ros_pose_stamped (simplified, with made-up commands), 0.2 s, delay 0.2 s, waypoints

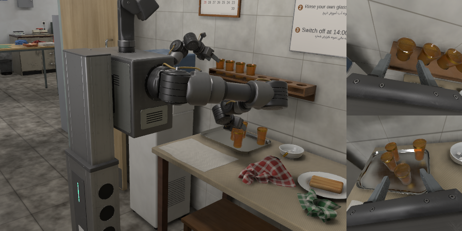R 618 -84 131, 82 23 -53, 27 -96 0, 73. L 806 274 399, 85 -1 -53, -1 -100 0, 62. Base. Camera -636 -1086 689, 61 73 -31, 77 -64 2
right_pose: {position: {x: 0.6181, y: -0.0839, z: 0.1312}, orientation: {x: -0.866, y: -0.118, z: -0.481, w: 0.067}}
right_gripper: {position: 0.0731}
left_pose: {position: {x: 0.8058, y: 0.2741, z: 0.3993}, orientation: {x: 0.874, y: -0.005, z: 0.486, w: 0.003}}
left_gripper: {position: 0.0621}
base: {forward: 0.0000, left: 0.0000, turn_left: 0.000}

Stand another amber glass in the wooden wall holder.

right_pose: {position: {x: 0.6270, y: -0.0686, z: 0.1148}, orientation: {x: -0.871, y: -0.072, z: -0.484, w: 0.041}}
right_gripper: {position: 0.0701}
left_pose: {position: {x: 0.8054, y: 0.2736, z: 0.3998}, orientation: {x: 0.874, y: -0.007, z: 0.485, w: 0.004}}
base: {forward: 0.0000, left: 0.0000, turn_left: 0.001}
